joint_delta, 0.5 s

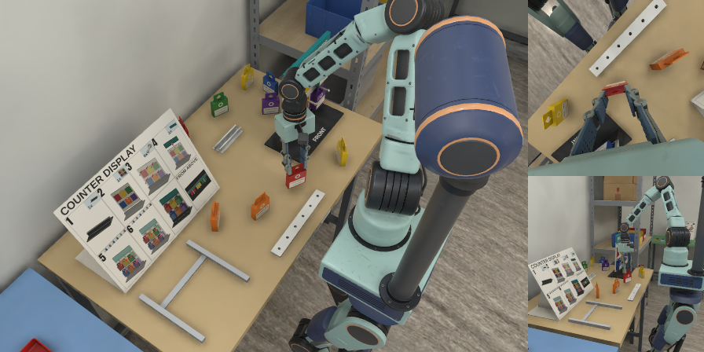R joints 69 36 53 128 -41 45 -137, 336 -134 932, -12 6 -99, 48 87 -1, 39. Torso joints 415. Base. Camera -75 672 2018, 34 -52 -79, -84 -55 0

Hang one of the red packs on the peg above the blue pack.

R513435502530591463642492 B500500500
